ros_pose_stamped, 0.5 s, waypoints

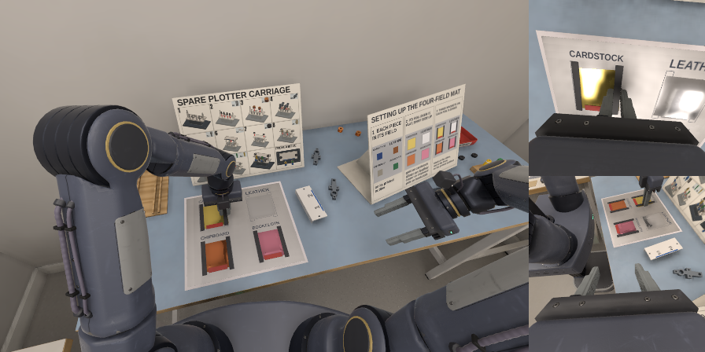R 294 -306 170, -1 73 -68, 100 0 -1, 65. L 453 103 16, -1 6 -100, 17 -98 -6, 12. Base. Head -3 50. Camera 49 -5 665, 64 -3 -77, -5 -100 0
right_pose: {position: {x: 0.2944, y: -0.3063, z: 0.1697}, orientation: {x: -0.649, y: -0.647, z: -0.280, w: 0.286}}
right_gripper: {position: 0.0647}
left_pose: {position: {x: 0.4527, y: 0.1027, z: 0.0162}, orientation: {x: -0.996, y: -0.084, z: 0.000, w: 0.031}}
left_gripper: {position: 0.0121}
base: {forward: 0.0000, left: 0.0000, turn_left: 0.000}
head: {pan: -0.054, tilt: 0.871}

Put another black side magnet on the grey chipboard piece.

right_pose: {position: {x: 0.2943, y: -0.3064, z: 0.1697}, orientation: {x: -0.649, y: -0.647, z: -0.280, w: 0.286}}
left_pose: {position: {x: 0.4526, y: 0.1027, z: 0.0192}, orientation: {x: -0.996, y: -0.084, z: 0.000, w: 0.031}}
left_gripper: {position: 0.0271}
base: {forward: 0.0001, left: 0.0001, turn_left: 0.000}
